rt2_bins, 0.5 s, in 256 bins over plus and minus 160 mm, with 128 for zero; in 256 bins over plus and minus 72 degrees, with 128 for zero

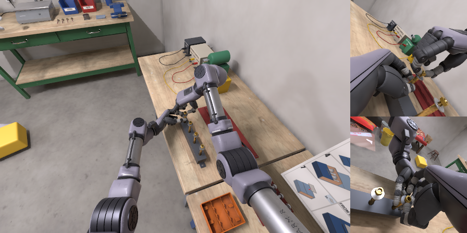R 664 -186 899, 0 0 -100, 24 97 0, 12, tips 16 27 108, 23 65 109, 5 44 74, -11 40 66, -27 37 59. L 660 -184 869, -24 -96 -16, -97 25 -1, 3, tips 15 -39 124, 21 -57 125, 5 -57 125, -12 -42 56, -28 -39 51. Base. Head -16 52. Camera 233 -20 1457, 60 -17 -78, -27 -96 0

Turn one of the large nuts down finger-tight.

0 128 128 128 128 128 128 236 128 127 128 128 122 128 128 128 128 128 128 128 128 128 128 128 128 128 128 128 128 255 128 128 128 128 128 128 128 128 128 128 128 128 128 128 128 128 128 128 128 128
